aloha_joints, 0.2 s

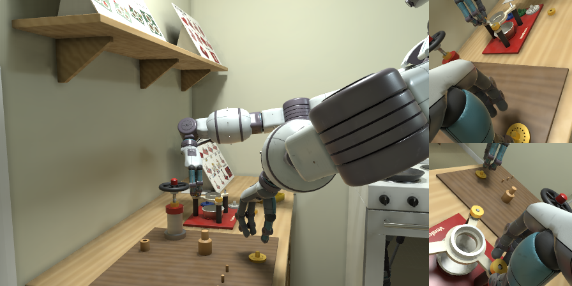R joints 88 16 -70 35 104 -90 -101, 844 -121 115, 0 0 -100, -44 90 0, 22, tips 21 35 153, 34 77 155, 9 78 154. L joints 80 62 -94 129 34 -51 51, 528 151 86, 0 1 -100, -85 53 0, 40, tips 21 -28 153, 34 -88 154, 9 -88 154. Torso joints 525. Base. Camera 281 1089 457, 37 -92 -12, -93 -37 -1
[1.397, 1.089, -1.639, 2.250, 0.594, -0.884, 0.893, 0.33, 0.021, -0.028, 0.153, 0.034, -0.088, 0.154, 0.009, -0.088, 0.154, 1.529, 0.280, -1.216, 0.610, 1.820, -1.579, -1.759, 0.18, 0.021, 0.035, 0.153, 0.034, 0.077, 0.155, 0.009, 0.078, 0.154, 0.525, 0.000, 0.000, 0.000]

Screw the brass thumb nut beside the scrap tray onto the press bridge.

[1.397, 1.089, -1.639, 2.250, 0.594, -0.884, 0.893, 0.33, 0.021, -0.028, 0.153, 0.034, -0.087, 0.154, 0.009, -0.088, 0.154, 1.530, 0.280, -1.216, 0.609, 1.820, -1.579, -1.759, 0.18, 0.021, 0.033, 0.153, 0.034, 0.072, 0.155, 0.009, 0.079, 0.154, 0.525, 0.000, 0.000, 0.000]
